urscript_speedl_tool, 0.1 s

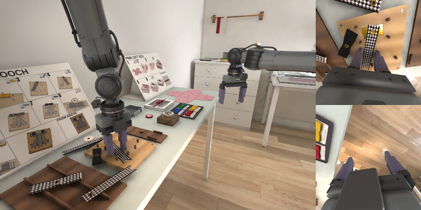R 354 270 796, 0 100 0, 98 0 17, 94. L -134 318 472, 0 100 0, 78 0 63, 36. Base. Camera 344, 0 34 94, 100 1 0

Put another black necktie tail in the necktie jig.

speedl(in_tool([0.000, 0.000, 0.000, 0.00, 0.00, 0.00]), a=5) # right
rq_move(0) # right
speedl(in_tool([0.000, 0.000, -0.060, 0.00, 0.00, 0.09]), a=5) # left
rq_move(158) # left
set_base([0.000, 0.000, 0.00])
